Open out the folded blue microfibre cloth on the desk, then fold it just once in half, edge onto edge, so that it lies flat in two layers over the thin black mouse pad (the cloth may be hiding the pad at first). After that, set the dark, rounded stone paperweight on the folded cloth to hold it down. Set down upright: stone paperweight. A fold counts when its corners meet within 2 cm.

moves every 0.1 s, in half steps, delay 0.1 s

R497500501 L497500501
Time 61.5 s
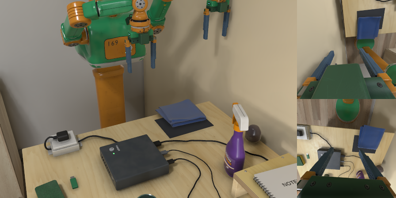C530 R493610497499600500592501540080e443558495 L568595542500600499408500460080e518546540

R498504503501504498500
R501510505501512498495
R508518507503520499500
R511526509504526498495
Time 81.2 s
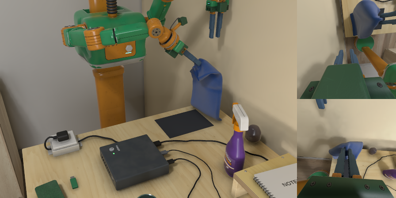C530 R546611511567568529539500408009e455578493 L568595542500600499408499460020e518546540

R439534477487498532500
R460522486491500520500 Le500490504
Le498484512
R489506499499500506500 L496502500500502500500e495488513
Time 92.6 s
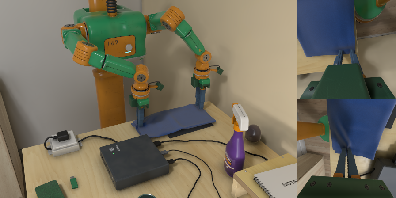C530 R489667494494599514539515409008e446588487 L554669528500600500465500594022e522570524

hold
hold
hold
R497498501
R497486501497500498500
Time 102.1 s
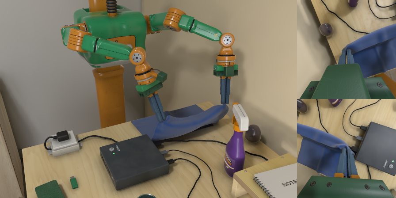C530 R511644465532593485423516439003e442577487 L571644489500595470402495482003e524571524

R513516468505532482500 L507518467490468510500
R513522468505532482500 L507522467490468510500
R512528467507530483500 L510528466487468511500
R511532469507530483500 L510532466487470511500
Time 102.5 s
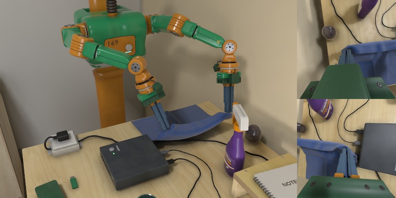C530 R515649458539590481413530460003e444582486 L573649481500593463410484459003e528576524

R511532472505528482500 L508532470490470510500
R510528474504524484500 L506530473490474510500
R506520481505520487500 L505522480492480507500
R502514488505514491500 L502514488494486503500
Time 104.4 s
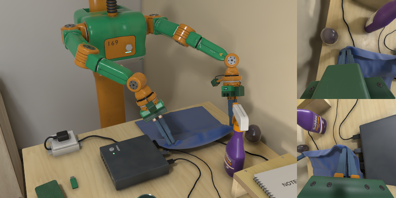C530 R518657450547585477412544484003e446591487 L576658473501589455426471440003e534586526

hold
hold
hold
hold
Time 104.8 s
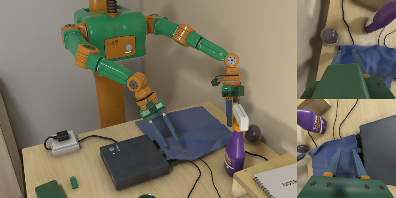C530 R518657450547585477412544484032e447591487 L576658473501589455426471440032e534586526

hold
R494494506 L497494505501502498500
R490484510498494503500 L496484511502508497500
R486472513494488506500 L493472517504514493500
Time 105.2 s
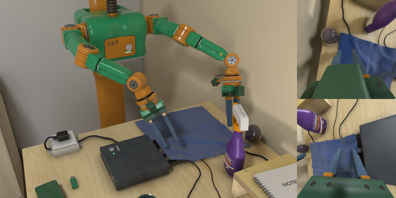C530 R518656450547585477412544484032e446591487 L576657473501589455425471440032e534586526

R482464515493486508500 L493464521505516491500
R481462517495484509500e488466498 L493462521505516491500
R485470514496486507500 L495472518506514494500
R490482510498492503500 L496482511504510498500
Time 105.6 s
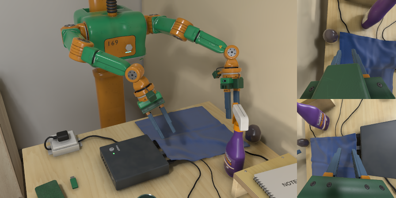C530 R515649453544587478412538473032e443584486 L575650477502591458417478449032e531579525

R494492506 L499492506501504498500
L498498503
hold
hold
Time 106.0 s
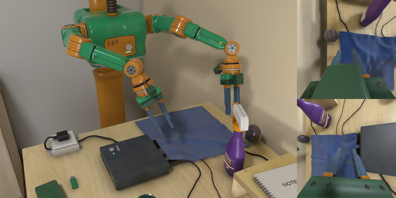C530 R514647454544587478412536470032e442581486 L575648478501591459415480452032e530578525

R492500509498492503500 L492498509502508497500
R490500517496484507500 L490498517505516496497
R486498524494478510500 L488498525506522494500
R480500530495472513497 L487500532508528491500
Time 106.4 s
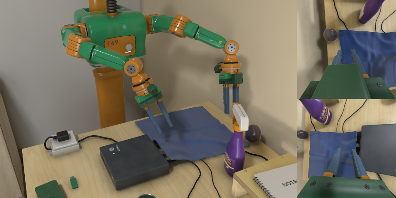C530 R513647456542589480414533462032e441581485 L574648481500592461410483459029e530577525

R478500534494470515500 L484500532510530490500
R480500535494468515500 L483498534510532490500
R480502535494468515500 L485498535510534490500
R478500534494468515500 L485500535510532490497
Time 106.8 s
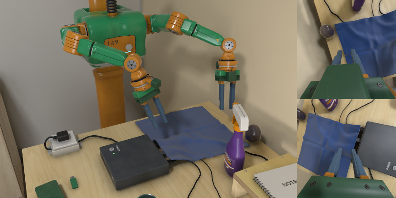C530 R509647463536592485422521441029e439579485 L571648488499594467402493481029e527574524

R479500532494468515500 L485500535510532490500
R478500534496468516496 L485500535512532491497
R478500534496468516500 L485500535511532493500
R479500532494468515500 L486500533509534492500
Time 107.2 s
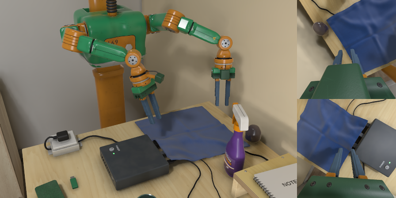C530 R505647470529595488438509422025e439576485 L569648495500597475400501506025e523572523

R481502533494468515500 L486500533510534490500
R480506535497466514500 L485504535509532492500
R480510535498466512500 L485508535508534493500
R481516533499466511497 L485514535509534496497
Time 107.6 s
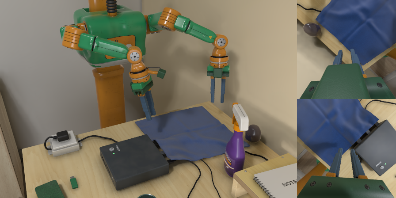C530 R501648477521597490459500409025e439575486 L566649502501598481405507531025e519570523

R481520533500466512497 L483518534510534499500
R480520535503466511500 L483518534508534498500
R482520536501466510500 L484516537508536498500
R480520535501466510500 L484516537508536498500
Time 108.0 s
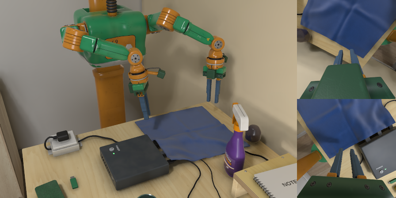C530 R497652484515599495485497401022e439576486 L563653510499599487417507556022e518570522

R480520535500464512500 L485518535508534498500
R481520533500464512500 L485518535508534498500
R481520533501466510500 L485516535508534498500
R481518533501466510500 L486516533508534498500
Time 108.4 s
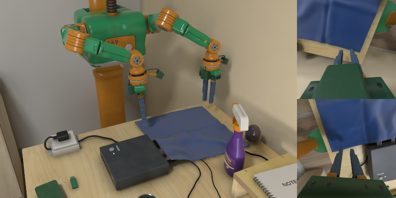C530 R493656491508600498513497401022e441577486 L560657518499600493436504576022e517571522

R482518531501468510500 L487516532508532498500
R484516528502472508500 L486514529508530498500
R487512523501478507500 L489510524505522499500
R489508515500484504500 L493506517503514499500
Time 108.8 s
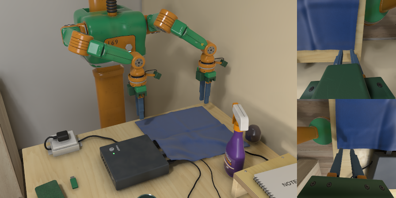C530 R490660497501600500536499407022e443579486 L557660524500600499456501590022e516572522

R493504508 L495502509503508499500
hold
L497500501
hold
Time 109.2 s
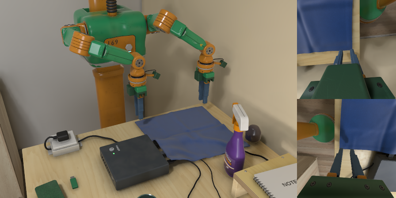C530 R489661499500600500540500409022e444580487 L557661525500600500460500592022e515572521

hold
hold
R498500499
hold
L500500500
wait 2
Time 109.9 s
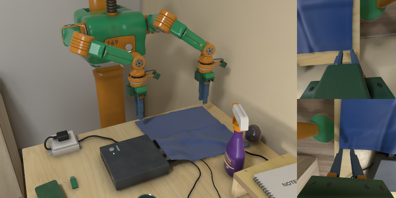C530 R489661499500600500540500408022e444580487 L557661525500600500460500592022e516572521

hold
R499514502 L497514501
R498530503e508512502 L498530499498502499500
R498532503 L499532497
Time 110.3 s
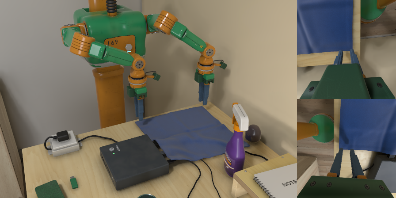C530 R489663499500600500540500408022e444581487 L557663525500600500460500592022e516573521

R498528503 L499528497
R497520501 L498520499500502500500
R497514501500500500500 L499514502
R496512502 L499510502
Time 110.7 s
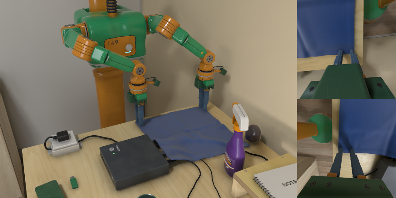C530 R489669499500600500540500408022e446584487 L557669525500600500462500592022e518577521

R499510502 L497510501
R499506502500500500497 L497506501498500499497
R497502501500500500496 L497502501498500499509
hold
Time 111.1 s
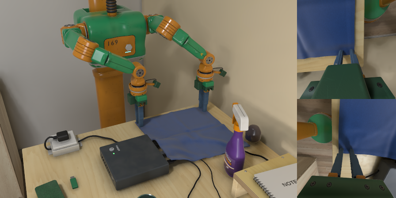C530 R489671499500600500540500408018e447585487 L557671525500600499462501592019e519578521

R498502499500500500503
hold
hold
hold
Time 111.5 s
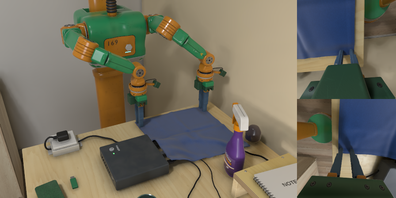C530 R489671499500600500540500408021e447585487 L557671525500600499462501592021e518578521

hold
hold
R497504501
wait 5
R497504501500500500496 L499504502500500500496
hold
R497504501500500500496 L498502499500500500496
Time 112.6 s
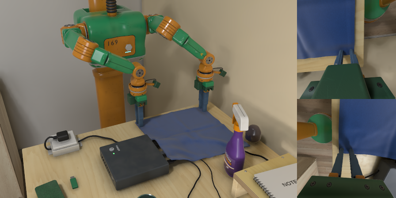C530 R489671499500600500540500408017e446585487 L557671525500600499462501592017e519578521

L498502499500500500496
R500504500500500500496 L499504502500500500496
L499504502500500500496
R497504501500500500497
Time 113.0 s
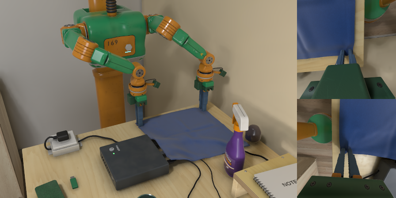C530 R489671499500600500540500408009e446585487 L557671525500600499461501592009e519578521

L500504500500500500497
R497504501500500500497
L498502499501500498497
hold
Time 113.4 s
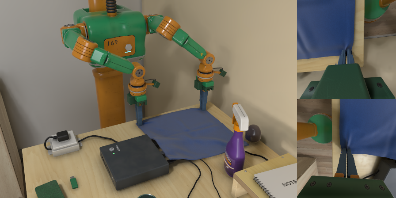C530 R489671499501600500540500408002e446585487 L557671525500600499461501592003e519578521

L499504502
hold
R500504500499500502505
L499502502500500500505
R497504501500500500500
